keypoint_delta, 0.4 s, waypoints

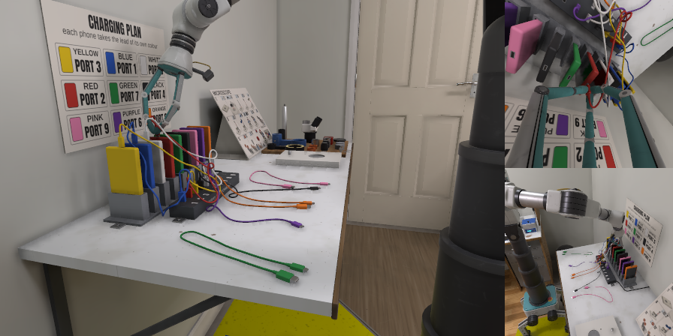R -236 105 801, -31 92 -25, -20 -32 -93, 0, tips 0 -8 193, 3 4 199, -3 4 200. Base. Camera 286, 0 25 97, 100 2 0

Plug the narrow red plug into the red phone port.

R503505493515520576477483451t500528488i454471466m547471466 B500500500
